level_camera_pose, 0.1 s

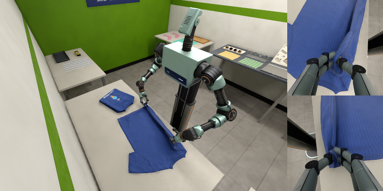R 15 1028 1006, 24 85 -46, -89 0 -46, 0, tips 0 -4 145, 12 5 148, -12 4 146. L 227 968 556, -34 87 35, 72 0 70, 0, tips 0 7 146, 12 -6 148, -12 -6 147. Base. Camera 1895, 0 67 75, 100 0 0
R504757501524585454411500454000t500500500i500500500m500500500 L557742389466587535572500570000t500500500i500500500m500500500 B500500500

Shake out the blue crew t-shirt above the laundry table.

R503758501525586455413500451001t500530480i500474485m500476487 L554745387467588536574500567000t500467479i500525485m500525486
